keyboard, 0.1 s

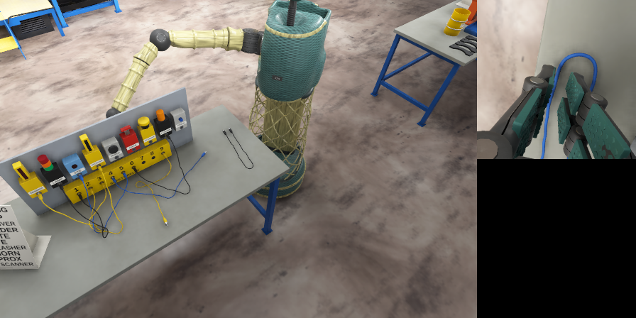R -653 1383 1271, 0 100 0, 53 0 -85, 16. Base. Camera 1433, 1 76 65, 100 -1 0

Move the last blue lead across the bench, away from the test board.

> f11 x1
